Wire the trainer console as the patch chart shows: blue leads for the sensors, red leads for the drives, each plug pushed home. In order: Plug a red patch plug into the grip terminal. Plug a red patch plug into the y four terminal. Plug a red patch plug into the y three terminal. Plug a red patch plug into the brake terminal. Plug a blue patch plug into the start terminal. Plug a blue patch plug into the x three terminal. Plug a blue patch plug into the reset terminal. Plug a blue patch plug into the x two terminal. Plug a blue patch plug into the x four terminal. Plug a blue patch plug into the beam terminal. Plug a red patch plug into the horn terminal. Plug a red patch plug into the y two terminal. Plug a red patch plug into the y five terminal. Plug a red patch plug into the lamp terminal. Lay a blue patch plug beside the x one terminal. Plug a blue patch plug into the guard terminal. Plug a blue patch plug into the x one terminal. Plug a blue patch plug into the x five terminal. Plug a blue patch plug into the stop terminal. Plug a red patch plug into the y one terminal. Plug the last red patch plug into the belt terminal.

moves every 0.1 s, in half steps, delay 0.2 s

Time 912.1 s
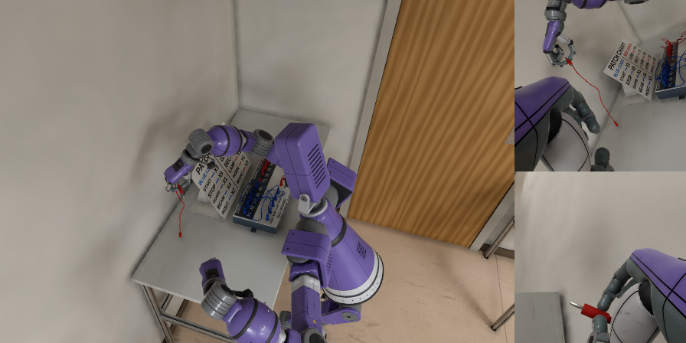C545 R427756483491598515414500448001t517534607i519555608m507545564r490543557e499743531 L467764396492596526528527408010t518471606i518435607m506457575r490460566e529766344

B433500500
B437500500
B446500500
B456500501
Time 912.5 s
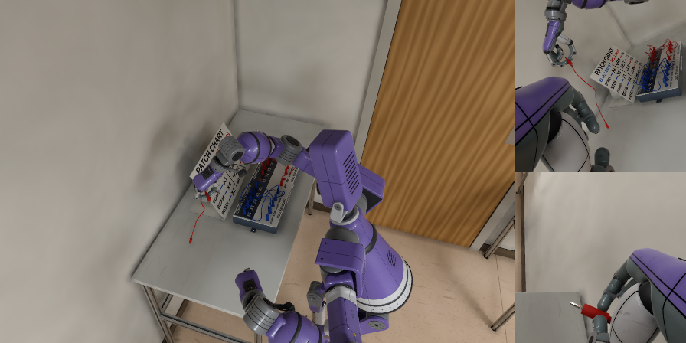C545 R454756473491598515414500448001t517534607i519555608m507545564r490543557e525743522 L494764386492596526529527408010t518471606i518435607m506457575r490460566e555766335

B467500500
B480500500
hold
hold
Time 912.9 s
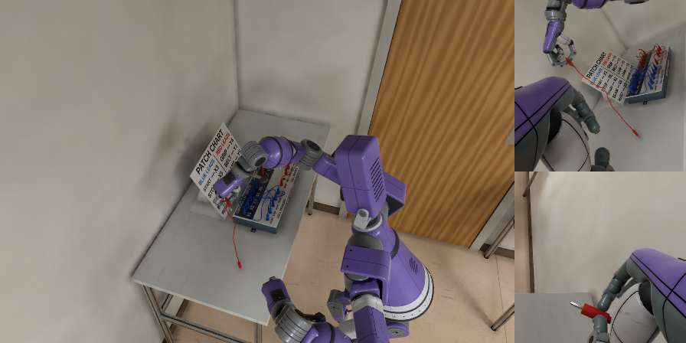C545 R470755467490598515414500448001t517534607i519555608m507545564r490543557e543743515 L510764380492596526529527408010t518471606i518435607m506457575r490460566e573766328

hold
hold
hold
hold
